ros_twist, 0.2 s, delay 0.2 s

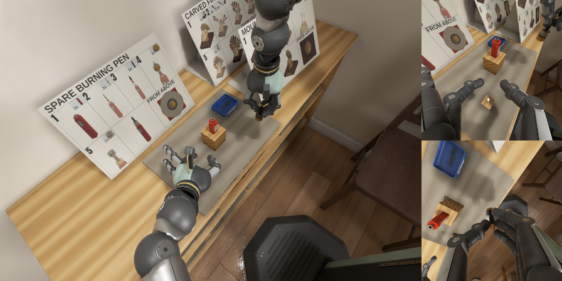R 457 -125 189, -5 -5 -100, -79 -62 6, 7, tips 0 -12 145, 23 9 147, 0 13 148, -23 9 147. L 500 96 138, 43 -72 -55, -86 -51 -1, 28, tips 0 24 145, 23 -102 129, 0 -22 147, -23 -103 129. Base. Camera 266 284 717, 37 -37 -85, -75 -66 -5

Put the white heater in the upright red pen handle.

right_twist: {linear: {x: -0.001, y: 0.069, z: -0.013}, angular: {x: 0.00, y: -0.02, z: -0.30}}
right_gripper: {position: 0.000}
right_thumb: {thumb_x: 0.000, thumb_y: 0.000, thumb_z: 0.000}
right_index: {index_x: 0.000, index_y: 0.000, index_z: 0.000}
right_middle: {middle_x: 0.000, middle_y: 0.000, middle_z: 0.000}
right_ring: {ring_x: 0.000, ring_y: 0.000, ring_z: 0.000}
left_twist: {linear: {x: -0.039, y: 0.074, z: -0.099}, angular: {x: -0.17, y: -0.14, z: -0.01}}
left_gripper: {position: 0.029}
left_thumb: {thumb_x: 0.000, thumb_y: 0.000, thumb_z: 0.000}
left_index: {index_x: 0.000, index_y: 0.000, index_z: 0.000}
left_middle: {middle_x: 0.000, middle_y: 0.000, middle_z: 0.000}
left_ring: {ring_x: 0.000, ring_y: 0.000, ring_z: 0.000}
cmd_vel: {linear: {x: 0.000, y: 0.000}, angular: {z: 0.00}}
